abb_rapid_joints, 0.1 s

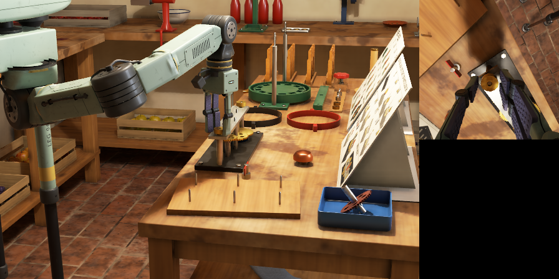R joints 17 103 -74 105 -73 102 -165, 592 282 117, -1 0 -100, -97 23 1, 37. Torso joints 589. Base. Camera 1512 -1152 603, -53 80 -29, 84 55 -1
MoveAbsJ [16.9,103.1,-73.7,104.9,-72.5,101.7,-164.8], vmax, fine, tool0;
g_MoveTo 37.3;
Set_torso [589.4];
Set_base [0.0,0.0,0.0];

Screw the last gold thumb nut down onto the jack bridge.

MoveAbsJ [16.9,103.1,-73.8,104.9,-72.5,101.7,-164.4], vmax, fine, tool0;
g_MoveTo 0.3;
Set_base [-0.1,-0.1,0.0];
